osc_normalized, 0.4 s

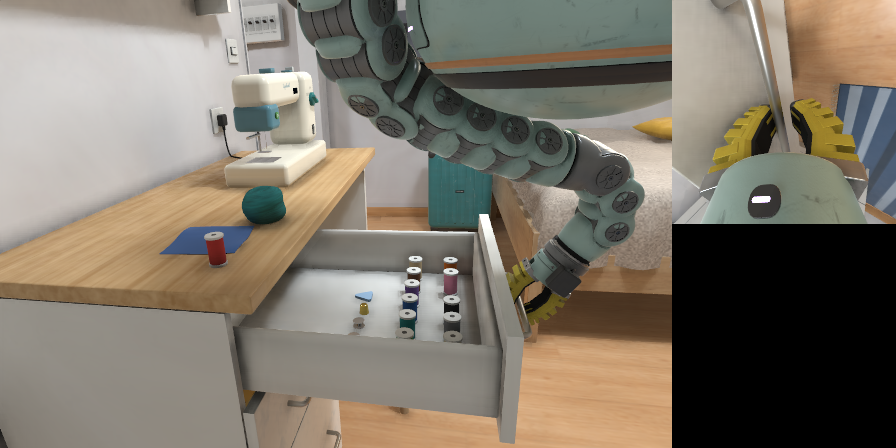R 7 -146 621, 58 -1 -81, -81 -1 -58, 18. Camera 129 534 1002, 24 -91 -33, -97 -23 -7

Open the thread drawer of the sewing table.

[0.000, 0.000, -0.001, 0.010, 0.026, -0.004, 0.62]
